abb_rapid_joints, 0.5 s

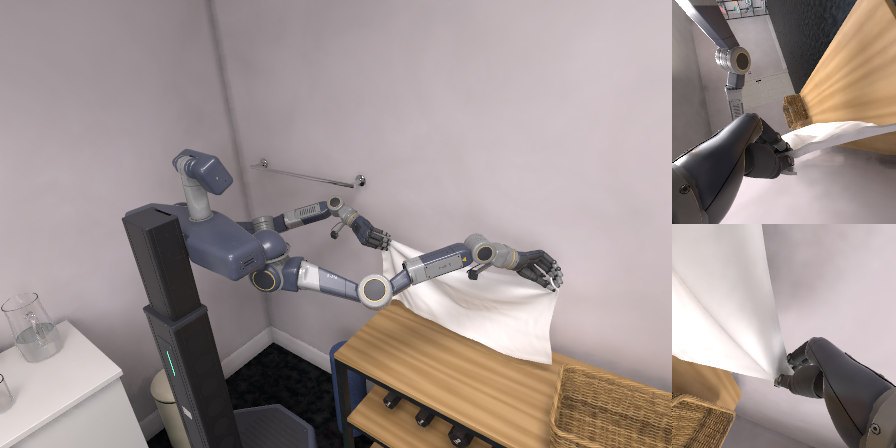R joints 63 84 -43 27 40 -40 -63, 532 -842 317, 0 -84 -55, 100 0 0, 0, tips 17 45 125, 24 58 127, 4 51 125, -12 47 122, -28 49 109. L joints -15 77 -54 43 106 -57 -127, 544 -293 288, 50 -71 -50, 82 57 0, 0, tips 16 -40 125, 22 -52 126, 3 -49 125, -12 -47 122, -28 -49 110. Torso joints 506. Camera -544 -1021 999, 68 60 -42, 63 -78 -8
T_ROB_R: MoveAbsJ [63.5,84.1,-43.4,27.1,40.0,-39.8,-63.4], vmax, fine, tool0;
T_ROB_R: g_MoveTo 0.0;
T_ROB_R: Set_thumb [17.1,45.1,125.1];
T_ROB_R: Set_index [23.9,57.5,127.5];
T_ROB_R: Set_middle [4.3,50.9,125.3];
T_ROB_R: Set_ring [-12.4,46.6,122.0];
T_ROB_R: Set_little [-27.5,49.1,109.3];
T_ROB_L: MoveAbsJ [-15.3,76.9,-54.5,43.4,105.5,-57.5,-126.6], vmax, fine, tool0;
T_ROB_L: g_MoveTo 0.0;
T_ROB_L: Set_thumb [16.0,-40.5,124.9];
T_ROB_L: Set_index [21.6,-52.1,126.2];
T_ROB_L: Set_middle [3.2,-49.3,124.7];
T_ROB_L: Set_ring [-12.2,-47.0,121.9];
T_ROB_L: Set_little [-27.7,-48.8,109.7];
Set_torso [506.5];

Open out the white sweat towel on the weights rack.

T_ROB_R: MoveAbsJ [62.1,84.0,-43.6,24.7,39.4,-37.0,-63.8], vmax, fine, tool0;
T_ROB_R: Set_thumb [19.2,78.9,108.4];
T_ROB_R: Set_index [19.4,33.8,117.8];
T_ROB_R: Set_middle [4.8,42.6,120.7];
T_ROB_R: Set_ring [-12.4,47.0,122.0];
T_ROB_R: Set_little [-27.6,49.8,109.3];
T_ROB_L: MoveAbsJ [-16.2,77.0,-53.6,40.6,106.0,-58.1,-129.0], vmax, fine, tool0;
T_ROB_L: Set_thumb [19.4,-73.5,108.4];
T_ROB_L: Set_index [18.9,-30.7,116.9];
T_ROB_L: Set_middle [4.6,-41.3,120.2];
T_ROB_L: Set_little [-27.5,-49.7,109.6];
